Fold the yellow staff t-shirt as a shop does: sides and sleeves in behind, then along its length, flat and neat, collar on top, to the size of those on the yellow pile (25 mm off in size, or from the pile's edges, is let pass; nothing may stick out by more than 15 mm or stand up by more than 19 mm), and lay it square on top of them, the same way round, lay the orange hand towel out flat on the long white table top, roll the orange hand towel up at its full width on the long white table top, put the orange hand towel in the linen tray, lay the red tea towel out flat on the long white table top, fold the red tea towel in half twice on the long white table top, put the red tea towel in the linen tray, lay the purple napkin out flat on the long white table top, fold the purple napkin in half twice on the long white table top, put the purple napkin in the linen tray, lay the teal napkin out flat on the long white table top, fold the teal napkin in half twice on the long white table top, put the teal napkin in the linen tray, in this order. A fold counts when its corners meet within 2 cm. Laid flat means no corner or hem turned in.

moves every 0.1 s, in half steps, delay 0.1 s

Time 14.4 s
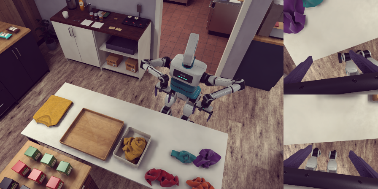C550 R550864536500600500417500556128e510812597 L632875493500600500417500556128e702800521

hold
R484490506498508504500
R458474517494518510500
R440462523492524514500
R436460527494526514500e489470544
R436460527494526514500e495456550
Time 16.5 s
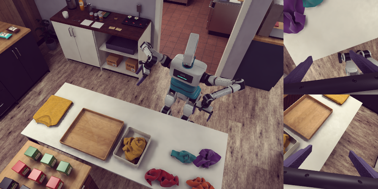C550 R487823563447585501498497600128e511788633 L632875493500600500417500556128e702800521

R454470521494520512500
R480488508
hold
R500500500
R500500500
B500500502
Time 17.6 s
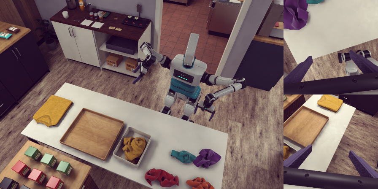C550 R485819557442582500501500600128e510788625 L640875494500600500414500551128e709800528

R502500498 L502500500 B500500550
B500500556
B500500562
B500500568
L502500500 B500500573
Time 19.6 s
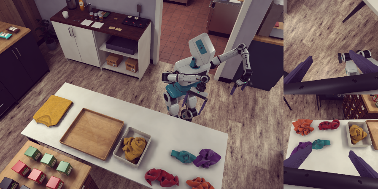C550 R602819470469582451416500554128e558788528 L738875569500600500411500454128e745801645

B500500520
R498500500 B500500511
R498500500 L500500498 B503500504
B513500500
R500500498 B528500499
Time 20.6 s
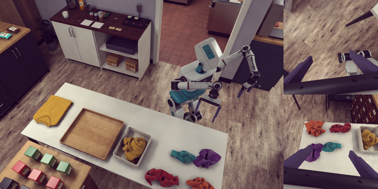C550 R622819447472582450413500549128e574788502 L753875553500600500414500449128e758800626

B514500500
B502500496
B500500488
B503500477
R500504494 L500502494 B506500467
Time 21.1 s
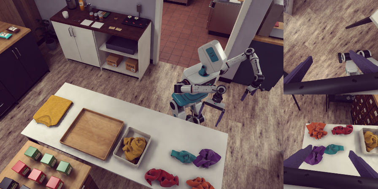C550 R621819443470582450414500551128e573788501 L755874545501600500412500452128e761800618

B509500458
R496500502 B511500449
Re502494506 B512499441
L500500498 B513499435
B513499430
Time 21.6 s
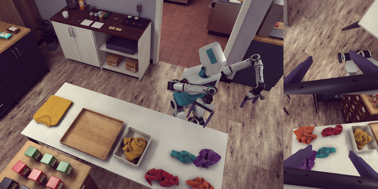C550 R596819444461582457425500566128e558787511 L746875518500600500405500469128e766800587

R498500500500502500500 B514499426
B515499423
B515499421
B515499422
L498500500 B515499423
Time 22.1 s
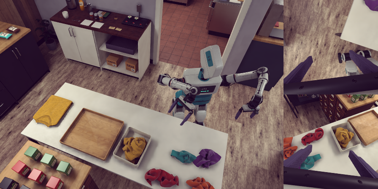C550 R557819455451582470448500586128e541787530 L723875483501600500400501498128e762800542

B514499426
B513499430
B512499436
B511499443
L502500500 B510500451
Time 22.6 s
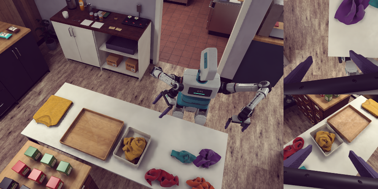C550 R526819474445582484473500596128e530787550 L693875457501600500403501524128e747800505

B508500459
R502498498 B506500468
L502500502 B504500478
R502500500 B502500489
R504500498 L504500500
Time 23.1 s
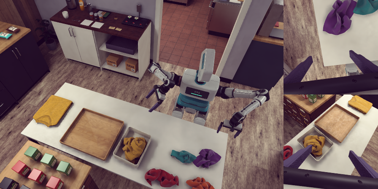C550 R514819486443582492485500599128e528787559 L677875448501600500407501537128e739800491

R504500498500498500500
hold
hold
hold
R492528484502488496494
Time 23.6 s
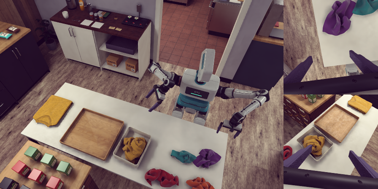C550 R514819486443582491484500599128e528787559 L678875448500600500407500537128e739800491

R483558468506476494487
R479572464506472492500
R483570464506470492481
R483566464506470492500e472532500
R481568464506470492492e476532500
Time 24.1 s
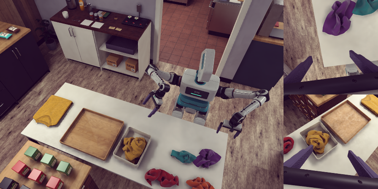C550 R510835477451586483462497592109e520796558 L678875448500600500407500537128e739800491

R481570466504472490500e476534498
R481570466504472490494
R481568466506472492500
R481568466506472492494
R483566466504470492500
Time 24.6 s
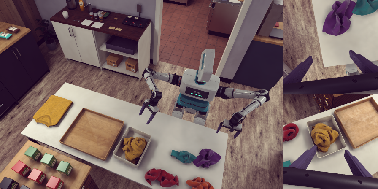C550 R505854468464591477438496579090e514806556 L678875448500600500407500537128e739800491

R483566466504470492493
R481566466504472492500e492530482
R483568466506472492494e496528478
R483568466506472492500e496532474
R483562468504474494500e498532474
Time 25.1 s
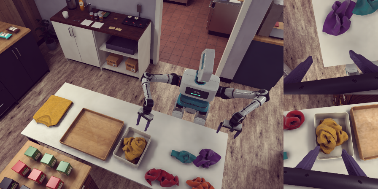C550 R500873459479594474419498558077e512815550 L678875448500600500407500537128e739800491

R490538482502484496500
R498512494
hold
hold
R488526494500496500497
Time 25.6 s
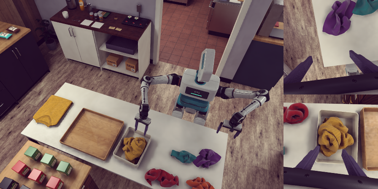C550 R499880455484595473413500550077e512818548 L678875448500600500407500537128e739800491

R474550486500492500490
R470558483500492500500
R474554482498494500504
R482552484
R488548486
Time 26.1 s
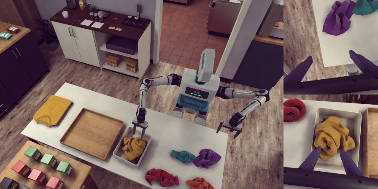C550 R492893452486595473411500545067e511826544 L678875448500600500407500537128e739800491

R492546486e506516484
R494546486e508514482
R494546486
R494544488
R496528492
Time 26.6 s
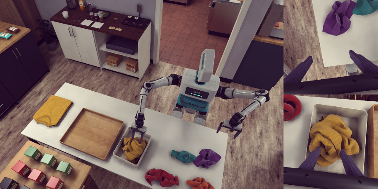C550 R490906448486595472411500545071e513832539 L678875448500600500407500537128e739801491

hold
hold
R500498500500500502490
R500500500500500502490
R500500500500498500490
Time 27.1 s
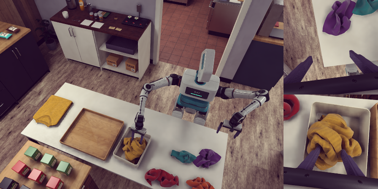C550 R490908447485595472411499545071e513832539 L678875448500600500407500537128e739801491

hold
hold
R500500500500502500490
R500500500500502500490
R500500500500500500500
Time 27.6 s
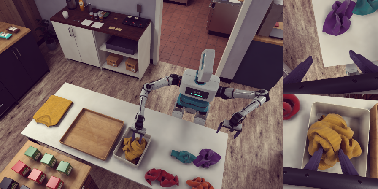C550 R490908447486595472411500545051e513832539 L678875448500600500407500537128e739801491

R500500500500500500490
R500500500500500500490
R500500500500500500493
hold
hold
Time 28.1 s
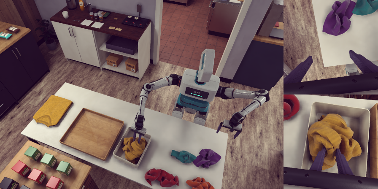C550 R490908447486595472411500545034e513832539 L678875448500600500407500537128e739801491

hold
R500500500500500500490
R500500500500500500490
R500500500500500500492
hold
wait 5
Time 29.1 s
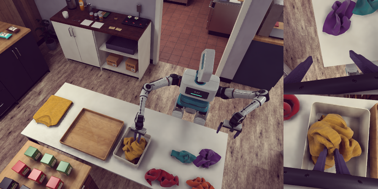C550 R490908447486595472411500545018e513832539 L678875448500600500407500537128e739801491

hold
R500500500500500500492
R500500500500500500492
R500500500500500500495
R500500500500500500495
R500500500500500500495
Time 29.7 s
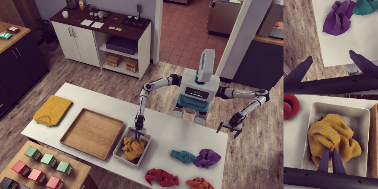C550 R490908447486595472411500545011e513832539 L678875448500600500407500537128e739801491

hold
R500500500500500500495
R500500500500500500495
R500500500500500500495
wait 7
R502466500494498502500
R504428500488498506500
R504412502486498506500
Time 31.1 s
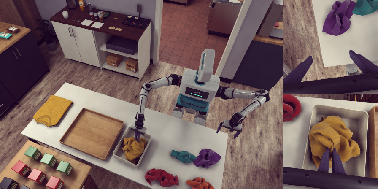C550 R490900447484593468410500544009e511829543 L678875448500600500407500537128e739801491

R504414502486496506500e489464536
R502414500486496506500e493464534
R502414500486498506500e495470532
R504414502488498504500e495474530
R504414502486498504500e496476528
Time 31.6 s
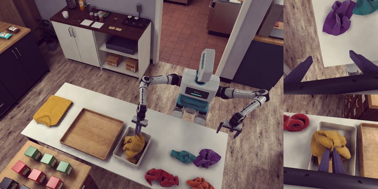C550 R491877448480587455409500542009e509820553 L678875448500600500407500537128e739800491

R506414500486496506500e498478528
R504414502486496506500e500480526
R504412500486498506500e500478522
R506414500486498506500e500480520
R506412500486496506500e502480520
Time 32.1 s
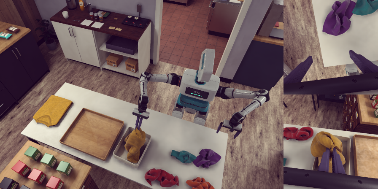C550 R492853448476579444408501539009e509814559 L678875448500600500407500537128e739800491

R506414502486496506500e504482518
R504414502486498506500e504482516
R504418502486498506500e504484514
R502450502
R500484500496500502500
